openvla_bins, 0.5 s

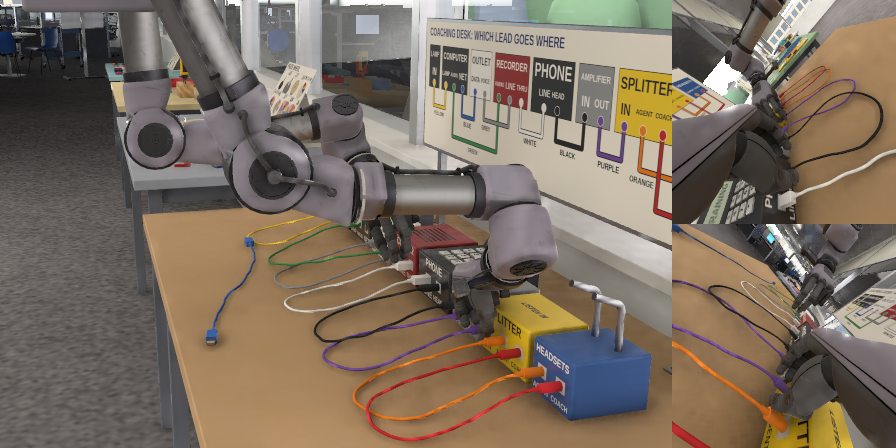R 200 145 1190, 11 85 51, -32 -45 83, 27, tips 15 25 124, 22 68 125, 5 68 125, -11 40 66, -27 38 59. L 90 46 1366, 27 96 12, -38 -1 92, 29, tips 15 -25 125, 22 -69 125, 5 -69 125, -11 -40 66, -27 -38 60. Base. Camera 1291, 0 -97 -26

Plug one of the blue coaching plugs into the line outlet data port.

102 103 109 128 128 128 77 128 128 128 128 128 128 128 128 128 128 128 129 128 128 128 128 128 128 128 128 128 77 128 128 128 128 128 128 128 128 128 128 128 128 128 128 128 128 128 128
